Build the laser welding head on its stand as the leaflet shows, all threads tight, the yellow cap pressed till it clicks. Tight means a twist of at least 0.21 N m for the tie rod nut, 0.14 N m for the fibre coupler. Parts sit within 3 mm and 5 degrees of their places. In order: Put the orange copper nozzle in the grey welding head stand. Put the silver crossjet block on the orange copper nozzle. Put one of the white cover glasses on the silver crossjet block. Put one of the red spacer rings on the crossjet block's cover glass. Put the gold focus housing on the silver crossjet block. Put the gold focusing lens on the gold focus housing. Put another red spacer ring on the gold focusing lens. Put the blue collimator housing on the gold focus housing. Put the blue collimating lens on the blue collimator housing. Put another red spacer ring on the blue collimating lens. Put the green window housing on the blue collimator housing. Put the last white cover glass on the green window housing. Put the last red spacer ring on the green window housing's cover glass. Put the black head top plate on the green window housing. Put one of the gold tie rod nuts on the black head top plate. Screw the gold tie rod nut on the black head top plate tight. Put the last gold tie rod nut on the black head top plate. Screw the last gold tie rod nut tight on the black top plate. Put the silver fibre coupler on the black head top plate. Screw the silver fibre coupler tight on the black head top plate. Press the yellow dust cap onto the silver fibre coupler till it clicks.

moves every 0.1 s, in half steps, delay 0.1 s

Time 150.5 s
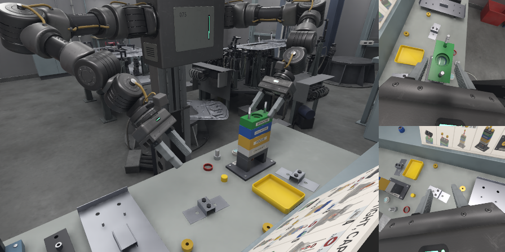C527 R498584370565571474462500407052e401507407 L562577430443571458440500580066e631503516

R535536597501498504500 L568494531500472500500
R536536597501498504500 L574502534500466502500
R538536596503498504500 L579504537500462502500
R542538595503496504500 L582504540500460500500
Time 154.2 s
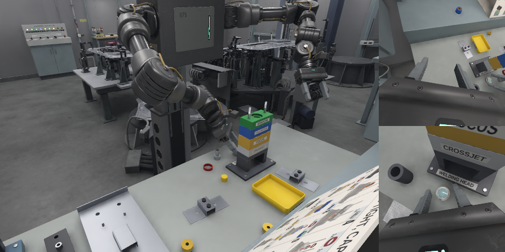C527 R548627445558579481469500405052e479543406 L626580461509570429401500487066e647507566

hold
R505500503
R505500503500500500467
hold
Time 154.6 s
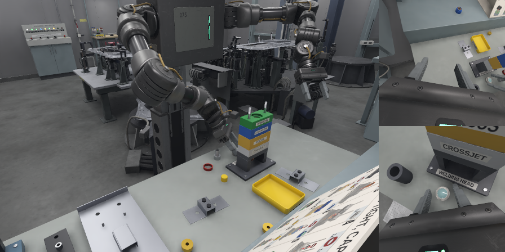C527 R548627445558579481469500405052e479543406 L625580461509570429401500487066e647507566

hold
hold
hold
hold
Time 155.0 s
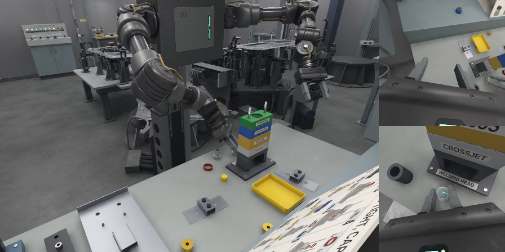C527 R548627445559579481469500405029e479543406 L625580461509570429401500487066e647507566

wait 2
R503484504
R503468504498498500500
R503454504498494500500
R505452505500492502500
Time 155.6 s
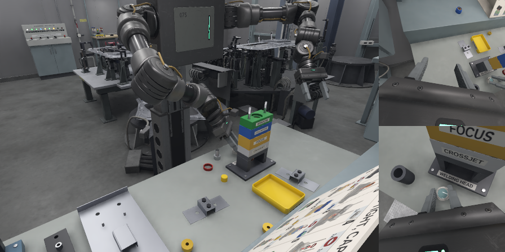C527 R548624445559578481469500405028e479541405 L625580461509570429401500487066e647507566

R505456505500492502500
R503468505500494502500
R503482504500496500500
hold
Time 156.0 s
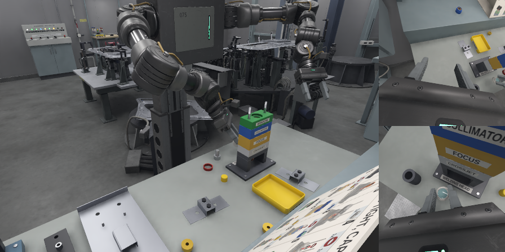C527 R548616446559579484474500403028e481534403 L626580461509570429401500487066e647507566

hold
hold
hold
R503500505
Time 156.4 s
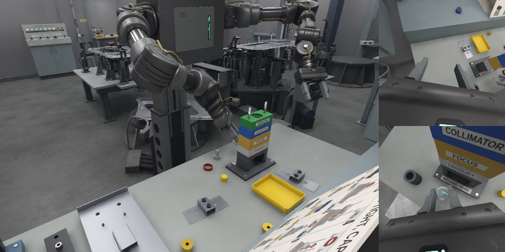C527 R548615445560579485475500403028e480533403 L625580461509570429401500487066e647507566

R501490506500498502500
R499472506500492502500
R499446506500486500500e469444478
R500426508500480500500e466424474
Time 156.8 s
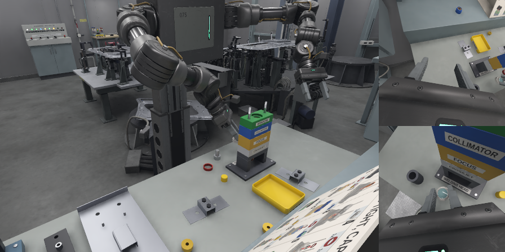C527 R548611446560579487479500402028e481531402 L626580461509570429401500487066e647507566

R500410508500476502500e458416476
R499402504500474502500e444410477
R500396498500472500500e429406474
R503396493500468500500
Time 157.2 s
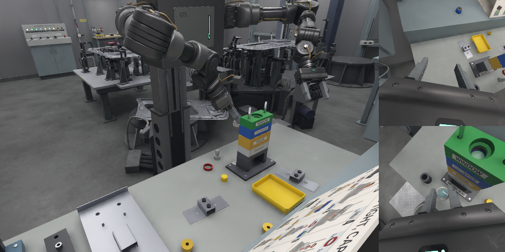C527 R547591446562579497496500400028e479512399 L626580461509570429401500487066e647507566

R510404481500468502500
R521412465500470502500
R533428452500472500500
R541444442500474500500
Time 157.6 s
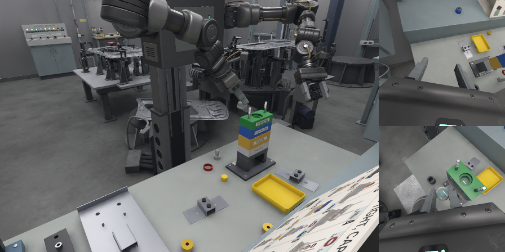C527 R550572441560579511518500402028e469494397 L625580461509570429401500487066e647507566

R541462440502478500500
R534480450502482500500e467496497
R527502464500488498500
R518524478498494498500
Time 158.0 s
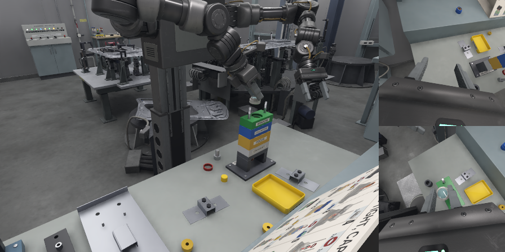C527 R557565429558579521533501406028e464490397 L625580461509570429401500487066e647507566

R508542490498498500500
R504544497
R502536500
R502520502500500500500
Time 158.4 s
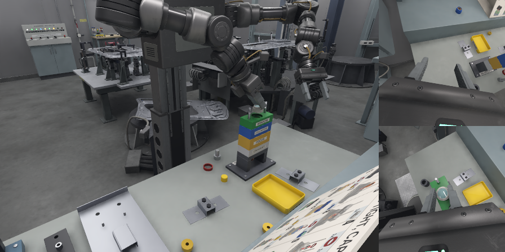C527 R558572427558579521535500406028e466495397 L625580461509570429401500487066e647507566

R502506502
hold
hold
hold
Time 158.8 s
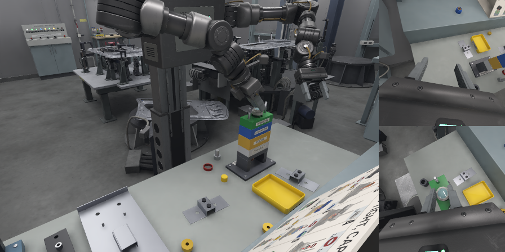C527 R558574427558579521535500406028e466497396 L625580461509570429401500487066e647507566

R502506500
R500512500
R500516500
R502516502
R502514502
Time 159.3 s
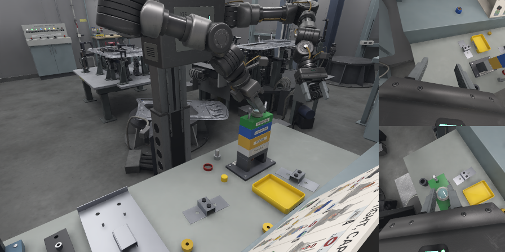C527 R558575427558579521535500406028e466498396 L625580461509570429401500487066e647507566

R502512502
hold
hold
hold
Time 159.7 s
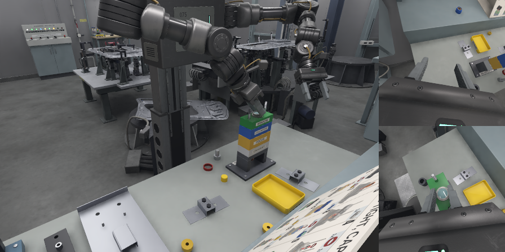C527 R558577427558579521535500406028e466499396 L625580461509570429401500487066e647507566

hold
R500504502500500502515
R500504502500500500509
hold
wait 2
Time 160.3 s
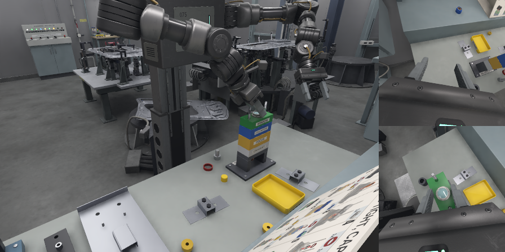C527 R558578427558579521535500406037e466500396 L625580461509570429401500487066e647507566

hold
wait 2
R504480501
R503458504500500502519
R500448508
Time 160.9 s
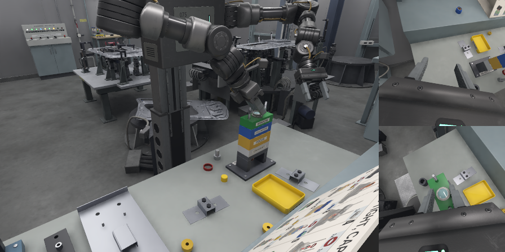C527 R558575427558579521535500406037e466499396 L625580461509570429401500487066e647507566

R491454516500498500500
R478470531e453474498
R462486545500496500500e448486497
R440502547500496502500
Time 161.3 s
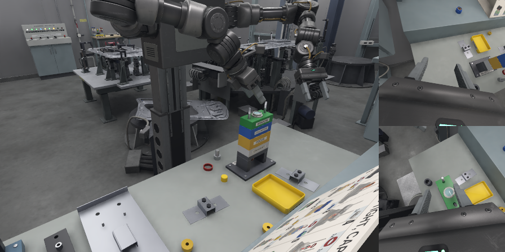C527 R555566431558579522536500407056e463492397 L626580461509570429401500487066e647507566

R421510541500494500500
R413520524500494500500
R418528507500494500500
R427546493500494502500
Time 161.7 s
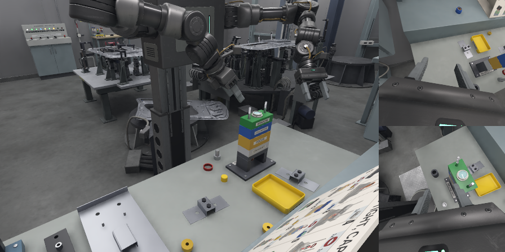C527 R538569437557579524539500408056e452493395 L625580461509570429401500487066e647507566

R436566485500494502500e398550503
R447586480500494502500e409558505
R459596478500494500500
R468602476500494500500
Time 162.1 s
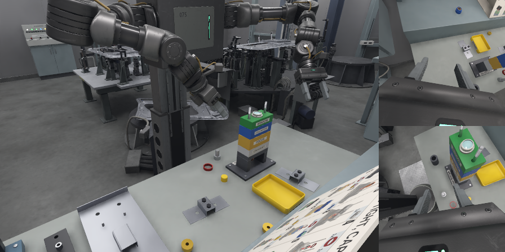C527 R525583434555579526543500410056e438502395 L625580461509570429401500487066e647507566

R476602472500496500500
R480604472500496502500
R482604473500496500500e475552509
R485600477500494500500
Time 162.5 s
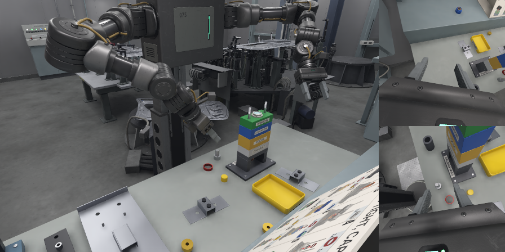C527 R519607427554579529547500412056e433518396 L625580461509570429401500487066e647507566

R488588480
R491568486498498500500
R494548491498498500500
R497526496
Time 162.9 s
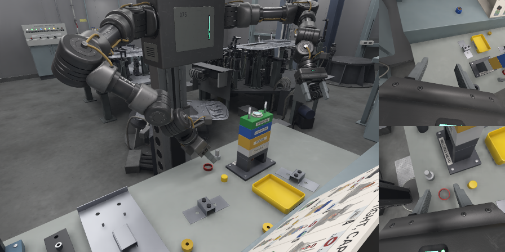C527 R517621424553579530549500413056e434525397 L625580461509570429401500487066e647507566

R500512500
hold
hold
hold
R505514503
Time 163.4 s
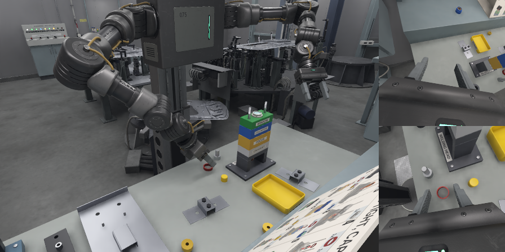C527 R516623423553579530550500413056e434527397 L625580461509570429401500487066e647507566

R507526505
R507532505
R505530505
R503520504
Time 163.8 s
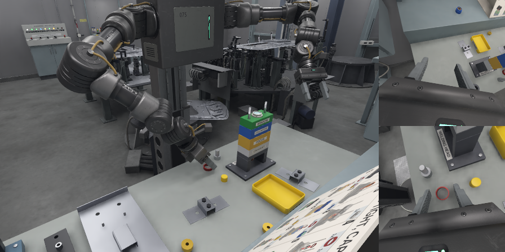C527 R517628424553579530550500413056e436530398 L625580461509570429401500487066e647507566

R501510504
hold
hold
R502502502500500500470
